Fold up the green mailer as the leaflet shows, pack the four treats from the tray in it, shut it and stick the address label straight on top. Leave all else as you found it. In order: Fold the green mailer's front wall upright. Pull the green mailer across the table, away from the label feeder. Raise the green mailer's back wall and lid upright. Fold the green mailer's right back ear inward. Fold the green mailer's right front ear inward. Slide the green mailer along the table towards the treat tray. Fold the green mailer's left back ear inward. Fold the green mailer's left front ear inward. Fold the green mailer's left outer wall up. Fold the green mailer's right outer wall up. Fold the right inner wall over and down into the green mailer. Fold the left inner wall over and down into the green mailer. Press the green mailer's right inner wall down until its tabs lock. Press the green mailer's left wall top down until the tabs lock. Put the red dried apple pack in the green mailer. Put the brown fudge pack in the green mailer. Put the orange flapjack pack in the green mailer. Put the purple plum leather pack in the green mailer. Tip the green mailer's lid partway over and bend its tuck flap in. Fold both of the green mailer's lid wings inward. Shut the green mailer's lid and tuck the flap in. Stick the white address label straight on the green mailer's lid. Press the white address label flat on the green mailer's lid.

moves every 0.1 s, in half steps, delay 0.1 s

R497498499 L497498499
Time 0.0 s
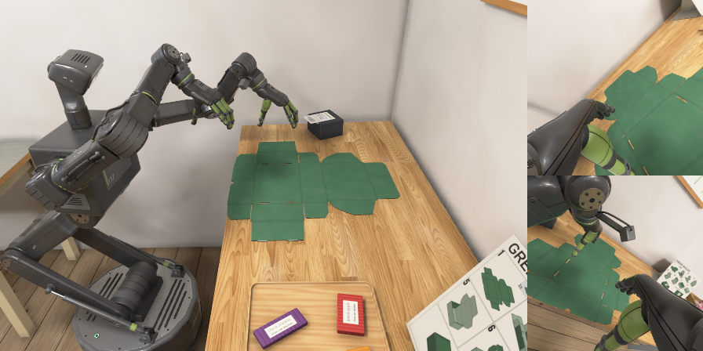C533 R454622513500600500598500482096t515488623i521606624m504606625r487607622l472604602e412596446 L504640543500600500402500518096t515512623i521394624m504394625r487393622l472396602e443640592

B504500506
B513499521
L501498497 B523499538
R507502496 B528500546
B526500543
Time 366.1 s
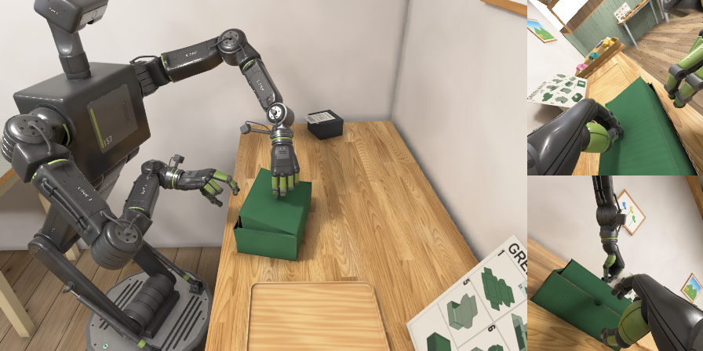C533 R465661469568571482569429482060t515509624i524584625m506584625r490540566l479539559e408645406 L502658465500599488498512599000t515444617i523451622m505457617r490460566l479461559e472577552

R494476487 L491514501
R496476486e486506490 L491514501
R496480491 L492512503
R496486493e486510497 L494508502
hold
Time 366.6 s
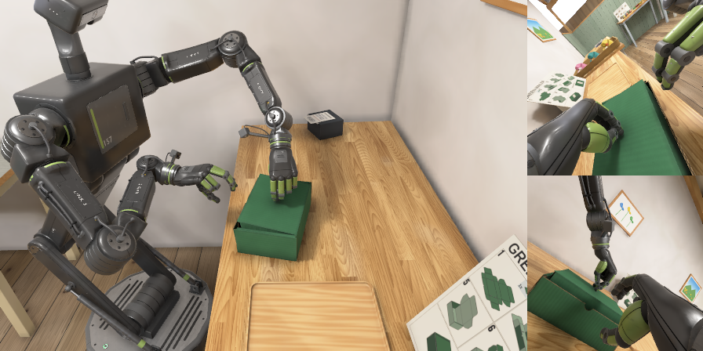C533 R463655467568571482569430482060t515509624i524584625m506584625r490540566l479539559e405646404 L501661465500599488498512599000t515444617i523451623m505457617r490460566l479461559e472578552

R499496498
hold
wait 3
L496506501
L496510501
L496510501
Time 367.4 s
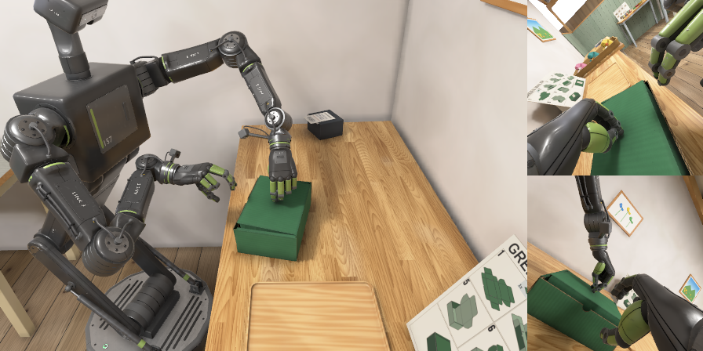C533 R463654466568571482568429482060t515509624i524584625m506584625r490540566l479539559e404647404 L501662466500599488498512599000t515444618i523451623m505457617r490460566l479461559e473579552

L496508501
L496506501
hold
hold
L497490499
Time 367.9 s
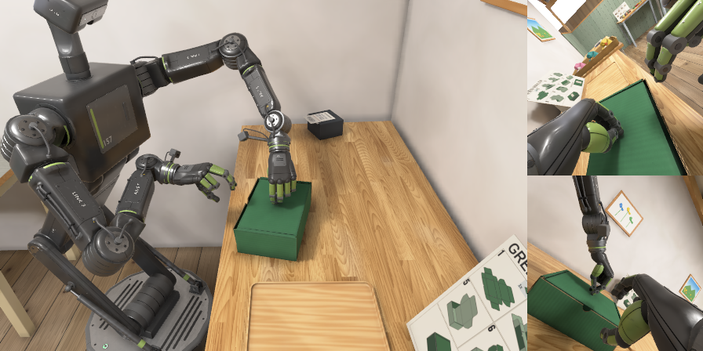C533 R463654466568571482568429482060t515509624i524584625m506584625r490540566l479539559e404647404 L500664466500599488499512599000t515444618i523451623m505457617r490460566l479461559e473580552

L497482499499500498500t500524507i501488503m501483508
L500474500493500497500
L498472501487498499500i501488503
L498474501484496501500t500527507i502485503m501483507
L499476503484496501500
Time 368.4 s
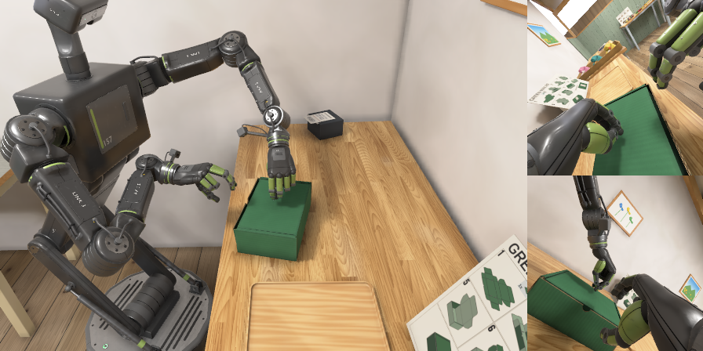C533 R463654466568571482568429482060t515509624i524584625m506584625r490540566l479539559e404647404 L500659466501598482498518598000t515444617i523451622m505457617r490460566l479461559e472579555

L499484503490496499500
Lm501482509
hold
hold
hold
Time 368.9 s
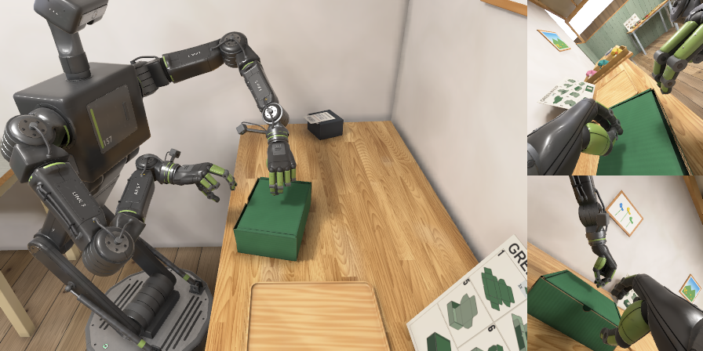C533 R463654466568571482568429482060t515509624i524584625m506584625r490540566l479539559e404647404 L501656466501597476495524597000t515445616i523451621m505457615r490460566l479461559e472581560

hold
hold
hold
hold
hold
hold
L497498499
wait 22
R496498498 L497496502t500524509i502487505m501481510
R496496491500496500500 L500488514494496499500t500529509i502482505m501476510
R494492480499492503500 L504480531488488496500t500527509i502484505m501482509
R492486470499490506500 L509470549482482495500t500536509i502477505m501471510
R490482463497488507500 L511464560477478494500t500527509i502485505m501479510
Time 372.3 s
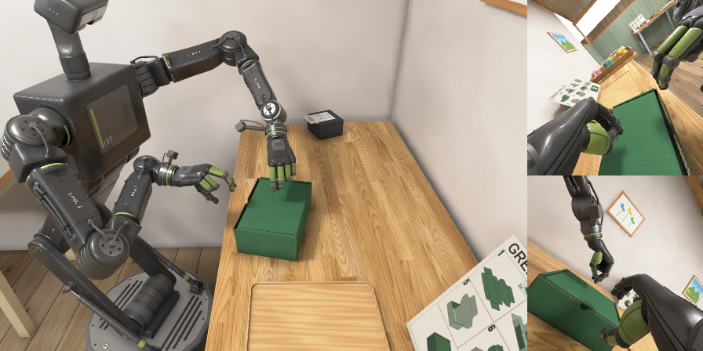C533 R463654464568572485570430485060t515509624i524584625m506584625r490540566l479539559e403646400 L501654470504596471490529595000t515445616i523450621m505456615r490460566l479461559e471581566

R492484462496484508500 L514464568475476495500t500537509i502477505m501467510
R493488461497484509500e468452437 L515470572475476495500t500528509i501486504m501481510
R494488463498486508500 L513474573475476495500t500540509i503475504m501470510
R495490465498486508500 L513478573475474495500t499517504i500494501m501489505
R498494468498484508500 L515484577479472495500t500515500i499488500m500486501
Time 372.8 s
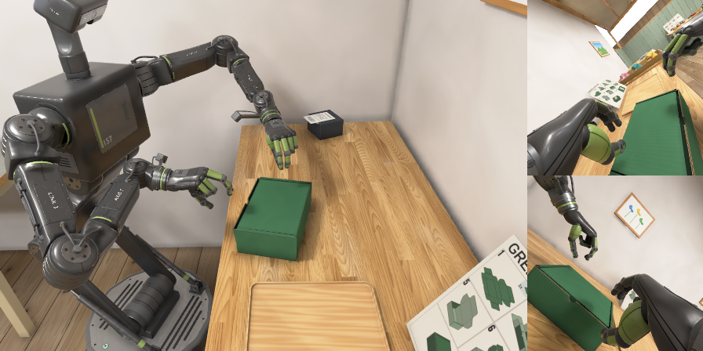C533 R461651454564577491577436496060t515509624i524584625m506584625r490540566l479539559e395636385 L506646488518586452473551582030t515476624i525429625m506431625r490460566l479461559e461589591

R499496469498484508500 L516488578483472492500t500517500i499484500m500482500
R500498471498484508500 L519492581487470492500m500483500
R499498474497484509500 L521494585490468492500i500490500
R502498474496484508500 L522494584492468491500
R503496476498486508500 L524496585492468491500e444520538
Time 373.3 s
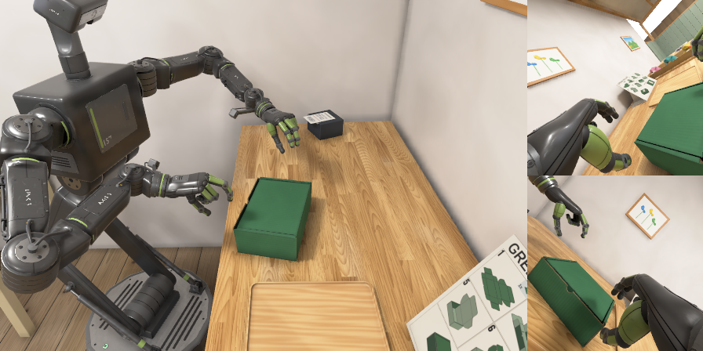C533 R462651447558582498581443510060t515509624i524584625m506584625r490540566l479539559e385625374 L512643510538578449456563564067t515494625i524412626m506412625r490460566l479461559e444602609

R503498476498486508500 L523496588492468491500
R504496478498484508500 L520492588490468492500
R506498477498484508500e479458483 L519494589490468492500
R506498477498484508500 L519496589491468489500
R508498476497484509500 L516498588491466489500
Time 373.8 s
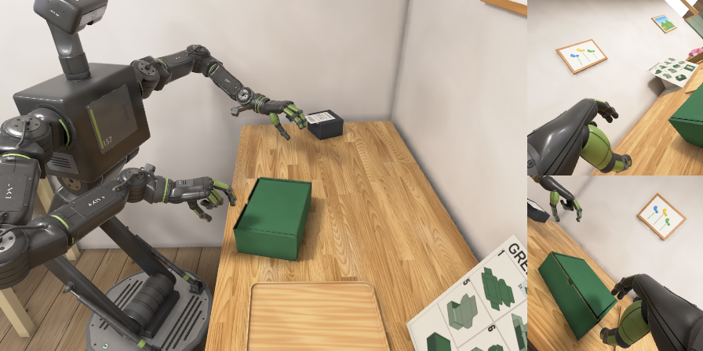C533 R463651441551586504583449523060t515509624i524584625m506584625r490540566l479539559e378615369 L519642535558570458445572543068t515495624i524412626m506412625r490460566l479461559e430602617

R508496476497484509500 L510500587492466491500
R509498477497482509500 L507504587496466493500t500495500i500502500m500503500
R509500477498480511500 L506508585498466494500t500497500i500503500
R513502477498480511500 L507512582498464494500t500491500i500504500m500504500
R516504477498480511500 L509518581500464493500t500498500m500502500
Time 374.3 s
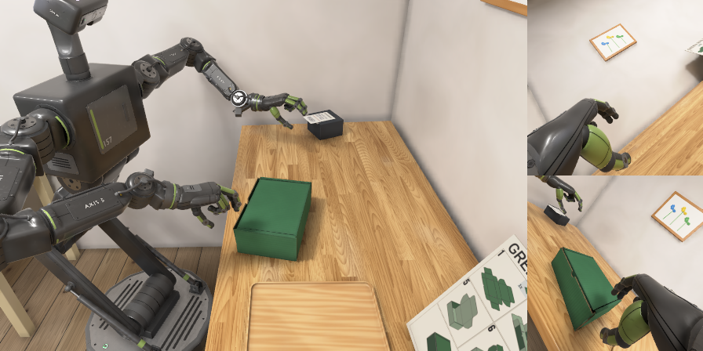C533 R466651435542590509582458538060t515509624i524584625m506584625r490540566l479539559e374605366 L522643559573563474441578521062t515492625i524414626m506415625r490460566l479461559e424596621

R517508479496480512500 L507524579501464494500t500494500i500503500m500503500
R520508479496480512500 L505526576499466496500t500501500i499500500m500501500
R517508482497482509500 L503524565499470496500t500496500i500502500m500502500
R512508489498484508500e538424518 L502522554499476496500t500502500i500501500m500501500
R509508492498486508500 L501520545499478496500
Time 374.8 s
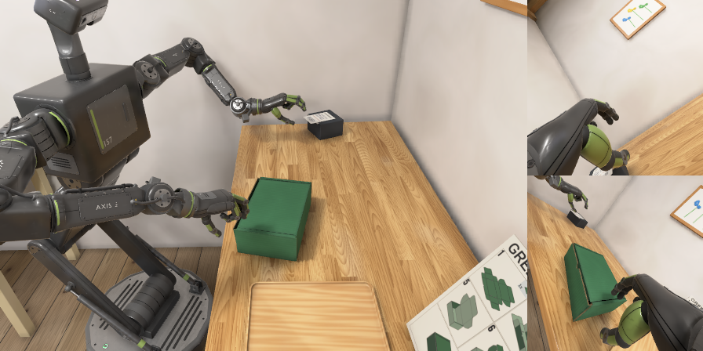C533 R470654431531594513578467554060t515509624i524584625m506584625r490540566l479539559e380592367 L525649579581559497441581503054t515487625i524417626m506417625r490460566l479461559e423596621

R510500483e541414533 L501512533501484497500
R506498484e512472511 L498504516502492499500
Re489526488 L497498502
R493500497500500500500e481550482
Re482552483
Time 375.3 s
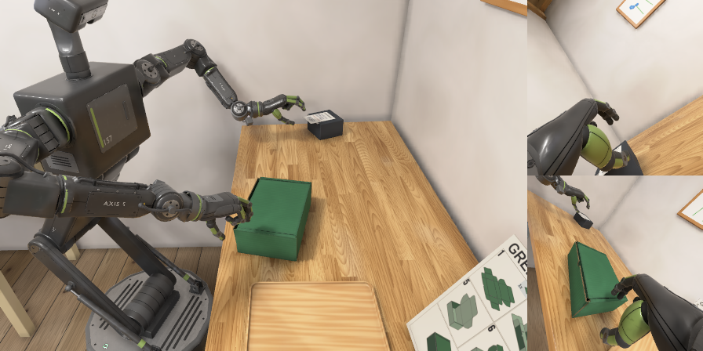C533 R472654428527595513576470558060t515509624i524584625m506584625r490540566l479539559e386580371 L525652585582558505442582497056t515489625i524418626m506418625r490460566l479461559e425598620

Re484552487
Re486546490
Re486550493 Le498506501
Re487546494
Re488548496
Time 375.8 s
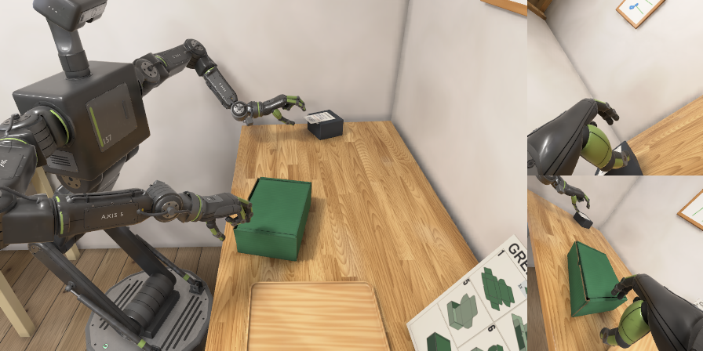C533 R472655428527595513576470558060t515509624i524584625m506584625r490540566l479539559e381593368 L525653585581558505442582497056t515489625i524418626m506418625r490460566l479461559e425598620

Re489544498 Lm500499500e500498500
Re490546499
R506498494498498501500e497536502 L501498509499496498500t500498500m500501500
R510512483497490507500 L500522536499484498500t500494500i500503500m500504500r500500499l500500499
R521508474498480511500 L502532564501472494500t500499500i500501500m500501500r500500501l500500501
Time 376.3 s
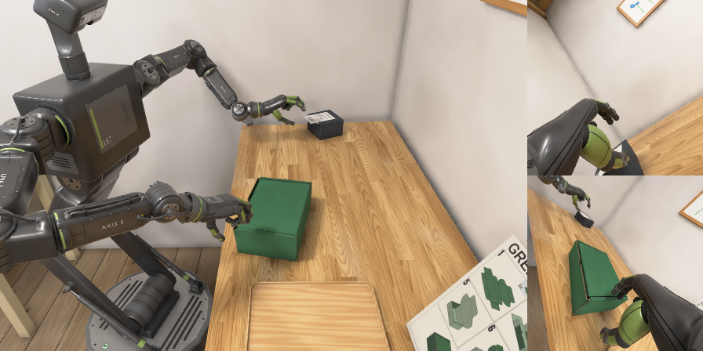C533 R473655428526596513576472559060t515509624i524584625m506584625r490540566l479539559e379605367 L525653587582557507443582496055t515488625i524418626m506418625r490460566l479461559e425598620

R525512469496474515500 L502550575501468494500t500489499i500506500m500505499r500500499l500500499
R526512471494474513500 L504554570501470494500t499500500i500502500m500501500r500500501l500500501
R520510477497480509500 L501542552501476494500t500501500
R510504483499486506500 L498528533501482497500
R502500492499492503500 L496512515
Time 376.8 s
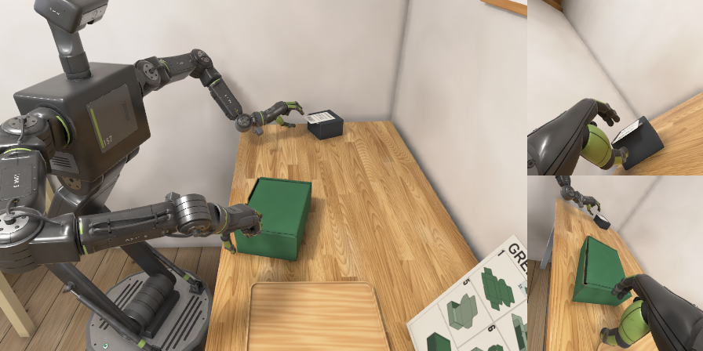C533 R479658421512598514565482574060t515509624i524584625m506584625r490540566l479539559e388608371 L526665605580554527449584483048t515484624i524422626m506421625r490460566l479461560e429607617

hold
L497496499
hold
R499500498
Lt500499500m500501500
L503498501502500499500
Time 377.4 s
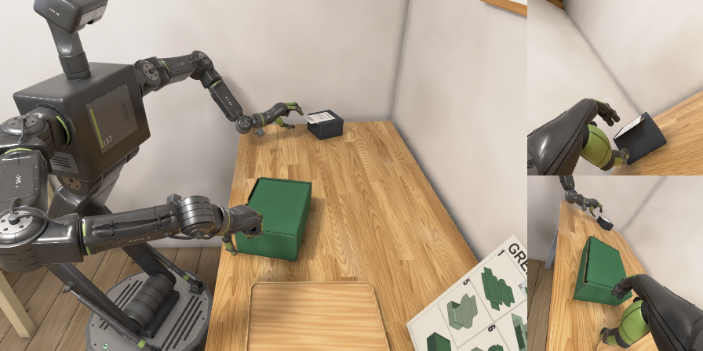C533 R479658420511598514563482576060t515509624i524584625m506584625r490540566l479539559e389608371 L526666606579554529450584481049t515485624i524421626m506421625r490460566l479461560e430608617

L509502503501500497500t500498500i500501500m500502500
L518504505501500494500t500496500i500503500r500500499l500500499
L523504506503500493500t500499500i500502500r500499500l501500500
L527504508t500493499i500504499m500504499r500500499l500500499
L528504510502500496500t500499500i500502500m500501500r500500501l500500501
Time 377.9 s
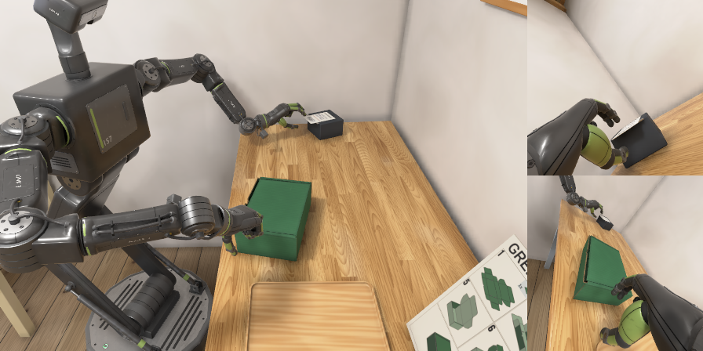C533 R479659420511598514563482576060t515509624i524584625m506584625r490540566l479539559e389608371 L530667607581551530452586482044t515482624i524424626m506423625r490460566l479461559e432612615

L528502510501500494500t500496500i500505500m500505500
L526502509t500497500m500504500
L522500507501500497500t500496500i500505500m500505500
L516498506t500499500i500501500m500501500r500500499l500500499
L508498502t500490498i499505499m500505499r500500498l500500498
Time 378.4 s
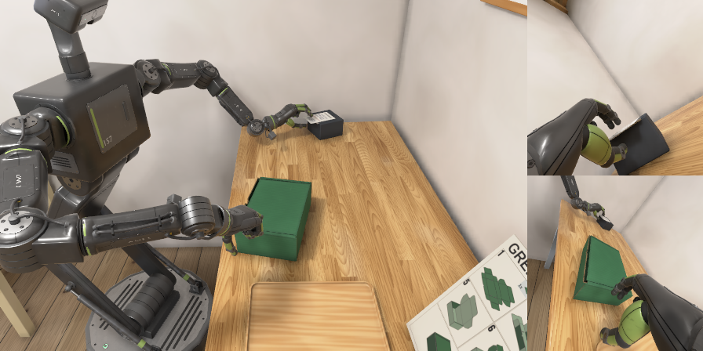C533 R479659420511598514563482576060t515509624i524584625m506584625r490540566l479539559e389608371 L538669610582548531455588483033t515477624i524429625m506429625r490460567l479461560e435617612

Lt500499500i500501500m500501500r500500499l500500499
Lt501489498i499507499m500506499r500500498l500500499
Lt500501500i501500500m500500501r500500501l500500501
Lt500503501i500499501
Li501497501
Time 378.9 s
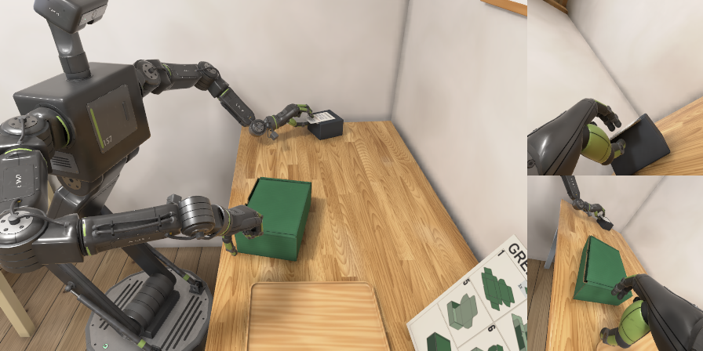C533 R479658420511598514563482576060t515509624i524584625m506584625r490540566l479539559e389608371 L539669611582548531455588483020t516469623i523435625m506434625r490460565l479461559e435617612

L497496499m500499500
hold
hold
L500494500t500498500i500502500m500502500
L503494501t500495499i499503499m500502499
L501494502t500498500i500502500m500501500
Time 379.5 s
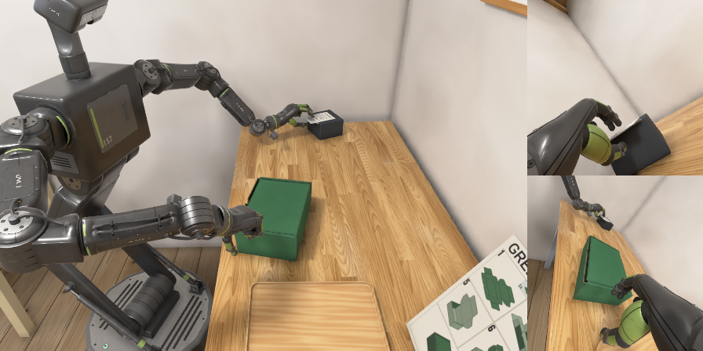C533 R479658420511598514563482576060t515509624i524584625m506584625r490540566l479539559e389608371 L539669611582548531455588483027t515474625i524433626m506433625r490460566l478461560e435617612

Lm500501500
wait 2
Lt500495500i500506500m500505500
hold
Lt500495500i500507500m500505500
Lt500495500i500507500m500505500
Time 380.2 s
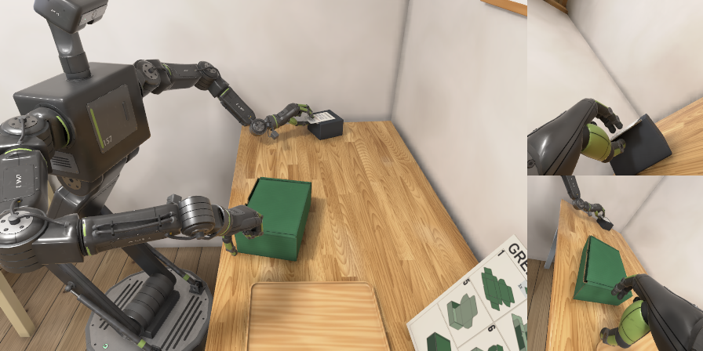C533 R479658420511598514563482576060t515509624i524584625m506584625r490540566l479539559e389608371 L540668611582548531455588483015t515469624i524439626m506438625r490460566l478461560e435617612

Lt500495500i500506500m500505500
Lt500495500i500507499m500505500
Lt500495500i499506499m500505500
Lt499495500i499502499m500505500
Lm500505500
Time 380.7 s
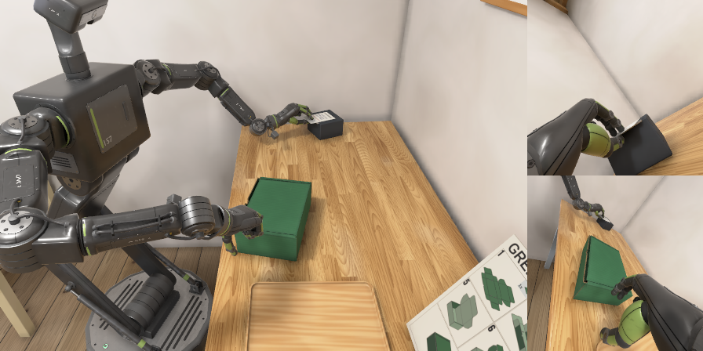C533 R479658420511598514563482576060t515509624i524584625m506584625r490540566l479539559e389608371 L540668611582548531455588483002t515463625i524446626m506445625r490460566l478461560e435617612

Lt500496498i499504499m500501499
Lt501491496i499507498m500503497r500500497l500500498
Lt502487495i498508497m500505496l501500497
Lr500500497
L499496498t501489496r500500497l501499497
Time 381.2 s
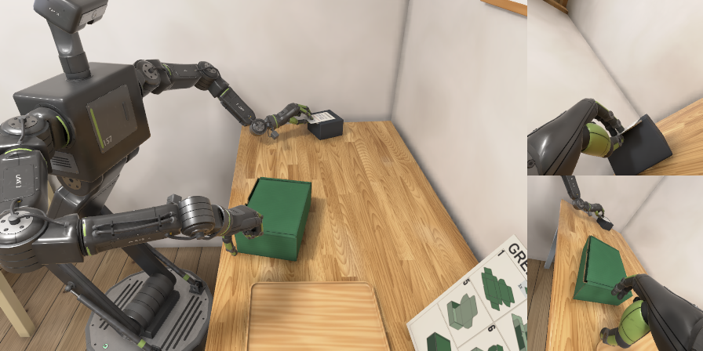C533 R479659420511598514563482576060t515509624i524584625m506584625r490540566l479539559e389608371 L540668611583547531456588483000t515461624i524447626m507446625r490460564l479461558e435617612

L499494498m499505498r500500497
L500492500r500500497l500500498
L503488501r500500497l500500498
L503486501
L503484501r500499497l500499498
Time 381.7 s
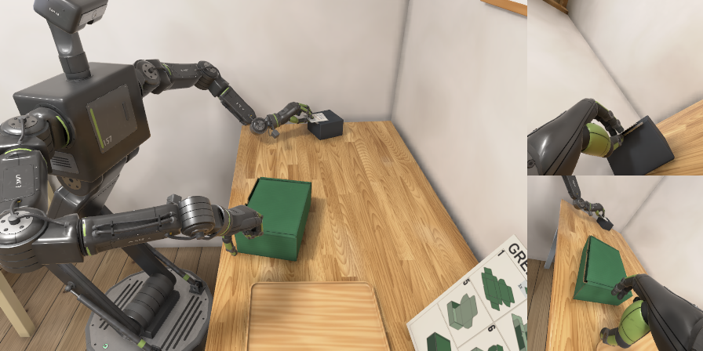C533 R479659420511598514563482576060t515509624i524584625m506584625r490540566l479539559e389608371 L540667611583547531456588483000t515460623i523447625m506447624r490460559l479460554e436617612

L503484501
L503484501
L503484501i499506498r500499499l500499498
L503484501
L501484502
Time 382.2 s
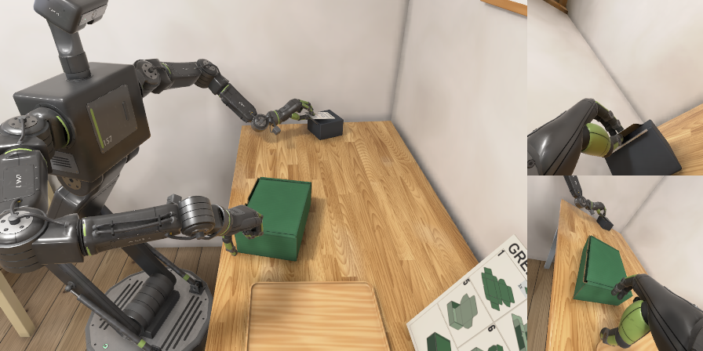C533 R479658420511598514563482576060t515509624i524584625m506584625r490540566l479539559e389608371 L542664612582548531455588483000t515459623i523448625m506447624r490459557l479459552e435615612

L501486502t500491497r499499499
L500490500
hold
L499494498
hold
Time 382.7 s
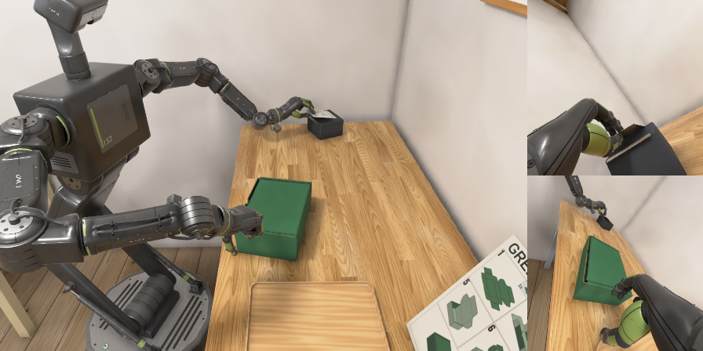C533 R479658420511598514563482576060t515509624i524584625m506584625r490540566l479539559e389608371 L542662612582548531455588483000t515459623i523448625m506447624r490458556l478459551e435614613

hold
L497490499502500499500
L498480501
L500470500501500497500
L499464498501500494500
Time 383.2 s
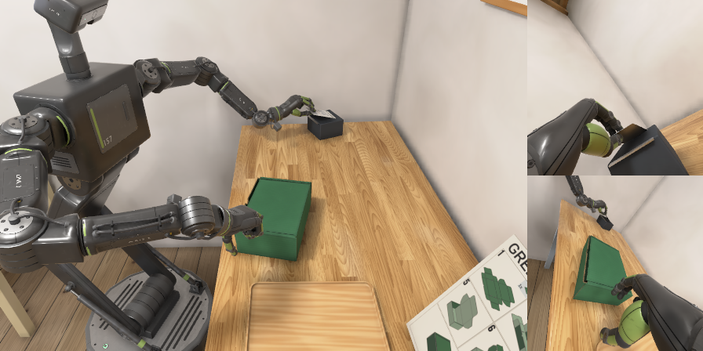C533 R479659420511598514563482576060t515509624i524584625m506584625r490540566l479539559e389608371 L543659612583547531456588484000t515459623i523448625m506447624r490458556l478459551e435613613

L496462498
L496464498502500496500
L494466494
L492464491502500496500
L489464488
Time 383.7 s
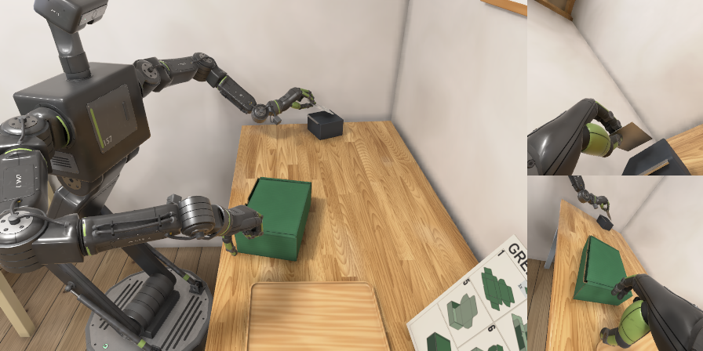C533 R479659420511598514563482576060t515509624i524584625m506584625r490540566l479539559e389608371 L542650612584544532459590485000t515459623i523448625m506447625r490458556l478459551e433610615

L487466485501500497500
L488472486501500497500
L491480489501502497500
L494488494
hold
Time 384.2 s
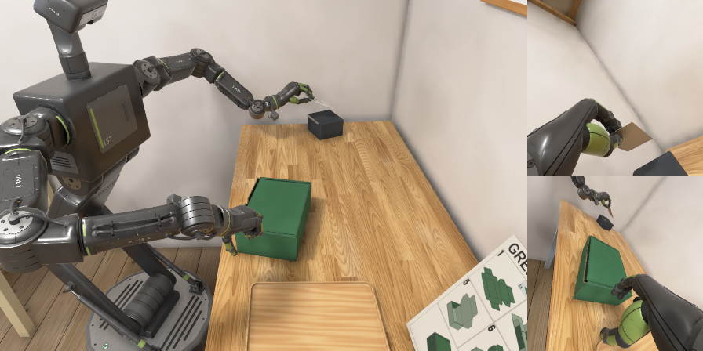C533 R479659420511598514563482576060t515509624i524584625m506584625r490540566l479539559e389608371 L540644608585541531461591486000t515459623i523448625m506447625r490458556l478459551e431606617

hold
L489494483499502498500
L477492465501504497500
L465488449502508499500
L461488435502510499500
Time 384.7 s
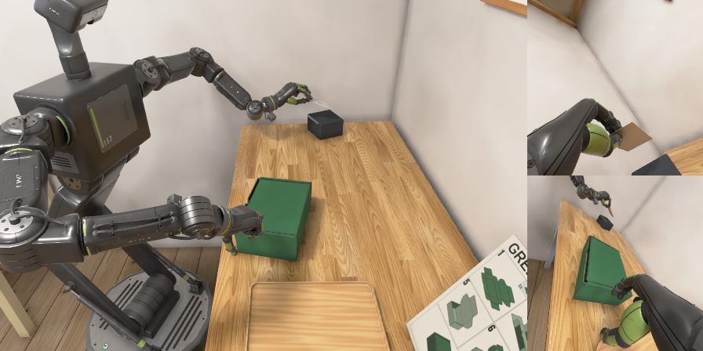C533 R479659420511598514563482576060t515509624i524584625m506584625r490540566l479539559e389608371 L537643604586541530462591487000t515459623i523448625m506447625r490458556l478459551e430605617

L459488429501512497500
L459488429501512497500
L460488430501512497500
L461490427501512497500
L463492426501512497500
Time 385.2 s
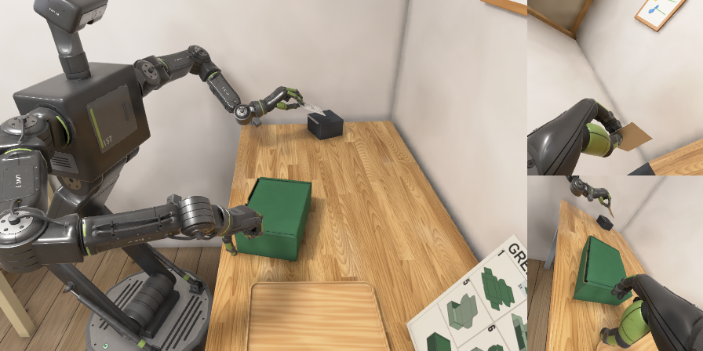C533 R479659420511598514563482576060t515509624i524584625m506584625r490540566l479539559e389608371 L527640585590539521462592492000t515459623i523448625m506447625r490458556l478459551e429603618

L465494427501512497500
L467496426499512498500
L468496427499510498500e517518489
L468496427502510499500
L468496427501510497500
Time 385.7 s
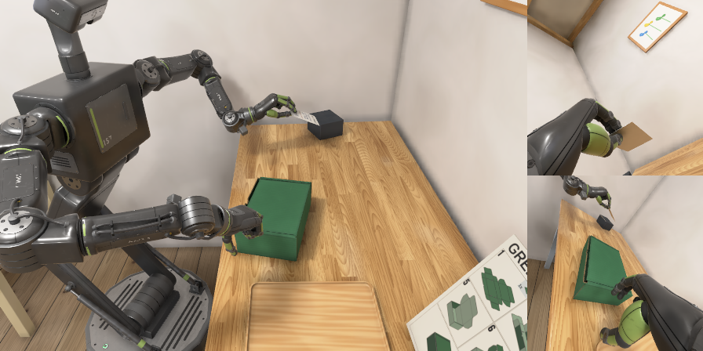C533 R479658420511598514563482576060t515509624i524584625m506584625r490540566l479539559e389608371 L519639565592537512463593495000t515459623i523448625m506447625r490458556l478459551e431607616

R497498499 L468500427499510498500
L470498426499510498500
L470498424502510499500
L470498424502510499500t501493498i499504499m500505498r500499500e528534474
L471496425499510498500
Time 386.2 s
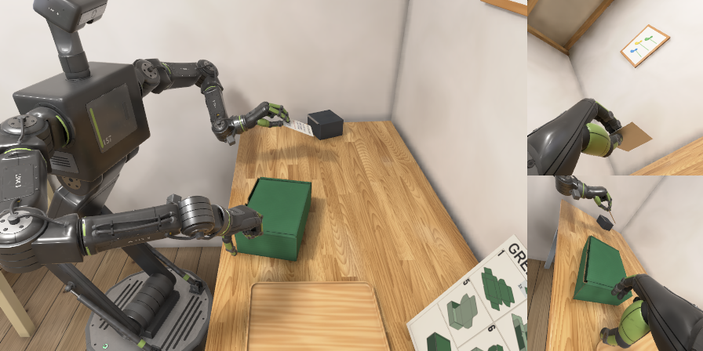C533 R479658420511598514563482576060t515509624i524584625m506584625r490540566l479539559e389608371 L511639544593536503464593499000t515459623i523448625m506447625r490458556l478459551e436616612

L474496426499512498500
L473498427501510497500t500492497i499506498m499505497
L470498424501510497500
L470500424500510500500
L474500426500510500500
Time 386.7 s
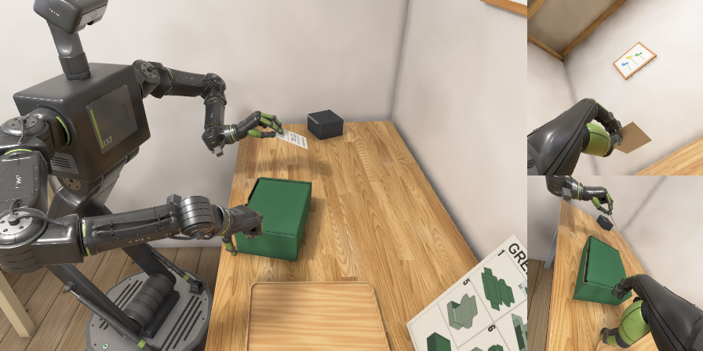C533 R479658420511598514563482576060t515509624i524584625m506584625r490540566l479539559e389608371 L504639524594535495465594502000t515459624i523449625m505448624r490457556l478459551e443626603

L474502426499508498500e525536447
L474502426499508498500
L474502426500508500500
L475508427501508502500
L474508426500508500500e517538436
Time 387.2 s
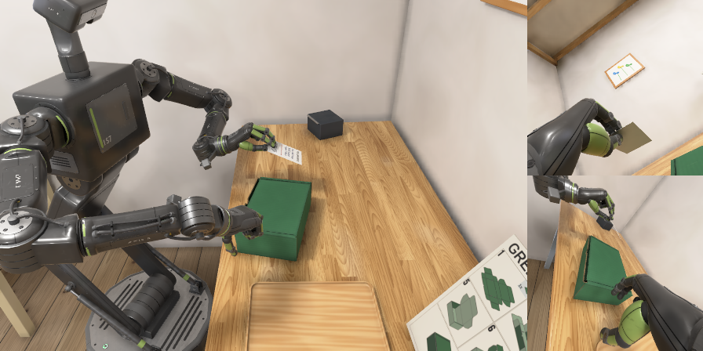C533 R479659420511598514563482575060t515509624i524584625m506584625r490540566l479539559e389608371 L498640503593535488465594505000t515459623i523449625m505448624r490457556l478459551e449637589

L474510426500506500500
L476510425500506500500
L477510426500508500500e508526432
L476512425500508500500
L477512426499508498500
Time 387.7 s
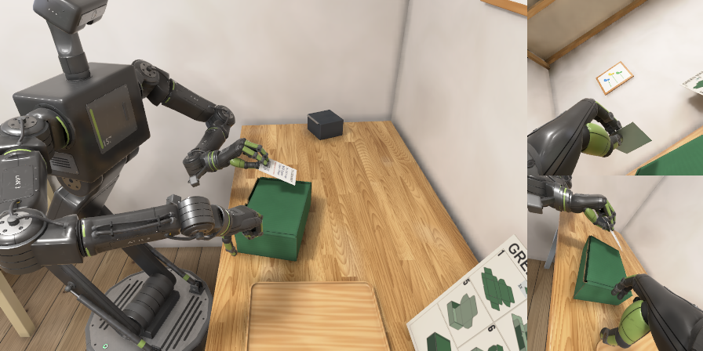C533 R479658420511598514563482576060t515509624i524584625m506584625r490540566l479539559e389608371 L492644483592535483466594507000t515459623i523449625m505448624r490457556l478459551e452647571

L477516426500508500500e500522432
L479516430500506500500
L481512443500506500500t501491497m500504498
L486508461
L493504483
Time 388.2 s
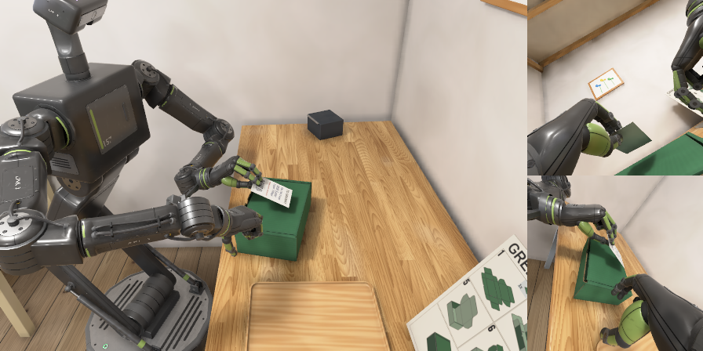C533 R479658420511598514563482576060t515509624i524584625m506584625r490540566l479539559e389608371 L487648464591535478467594509000t515459624i524449625m505448624r490457556l478459551e452653554

L498500497
hold
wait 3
L499498506
hold
L501500504
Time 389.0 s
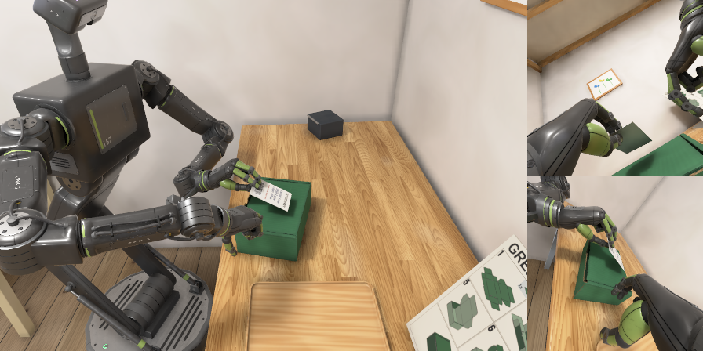C533 R479658420511598514563482575060t515509624i524584625m506584625r490540566l479539559e389608371 L487648463591535477466594509000t515459624i524449625m506448624r490457556l478459551e451653552

hold
hold
L499500503497502499500
L503504505494502499500
L508510504492504496500
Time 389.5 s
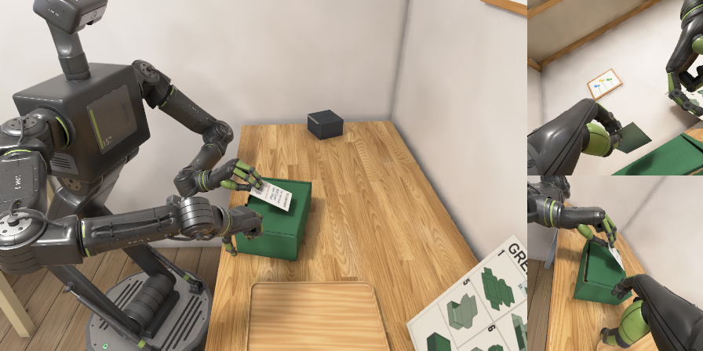C533 R479658420511598514563482575060t515509624i524584625m506584625r490540566l479539559e389608371 L487649463591534476467594508000t515459623i524449625m506448624r490457556l478459551e451653552

L509514503491504497500
L508516504493504497500e501496502
L507516503496502498500
L505512504496500498500
L501508502
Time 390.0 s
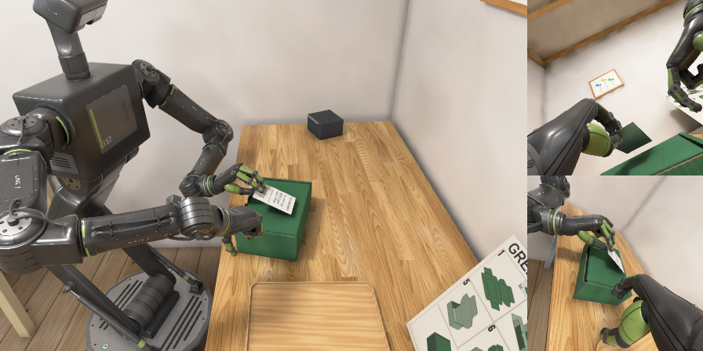C533 R479658420511598514563482575060t515509624i524584625m506584625r490540566l479539559e389608371 L489652464591530472469595504000t515459623i524449625m506448624r490457556l478459551e451653554

L501504502
hold
hold
hold
R504490509498500501500t500501500
